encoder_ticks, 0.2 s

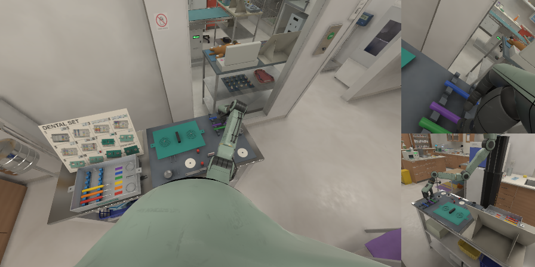R joints 26 33 68 21 -71 -35, 735 -225 924, -1 0 -100, 99 13 0, 6, tips 19 38 148, 21 75 150, 8 53 90, -13 48 79. Torso joints 730. Base. Camera 102 -9 1699, 57 -6 -82, -11 -99 0
2342,2427,2819,2284,1245,1649,6,19,38,148,21,75,150,8,53,90,-13,48,79,730,0,0,2048

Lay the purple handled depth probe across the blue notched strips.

2342,2423,2817,2283,1257,1646,6,19,38,148,21,74,150,8,53,89,-13,48,79,730,0,0,2048
